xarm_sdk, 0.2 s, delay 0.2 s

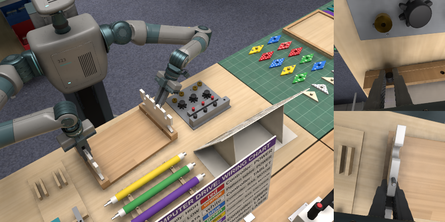R 521 -126 941, 0 0 -100, -16 99 0, 12. L 401 242 888, 9 -57 -82, 99 16 0, 16. Base. Camera 1225 -96 1902, -59 28 -76, 49 87 -6
right.set_servo_cartesian([520.7, -126.2, 941.0, -179.9, 0.2, -170.7])
right.set_gripper_position(79)
left.set_servo_cartesian([401.2, 241.5, 888.3, -179.8, 35.1, 99.2])
left.set_gripper_position(108)
base.move(0.0, 0.0, 0.0)

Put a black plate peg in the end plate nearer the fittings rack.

right.set_servo_cartesian([519.7, -125.7, 941.2, -180.1, 0.2, -170.7])
right.set_gripper_position(3)
left.set_servo_cartesian([402.2, 234.9, 888.2, -179.9, 35.1, 99.3])
left.set_gripper_position(1)
base.move(-0.1, 0.1, 0.0)
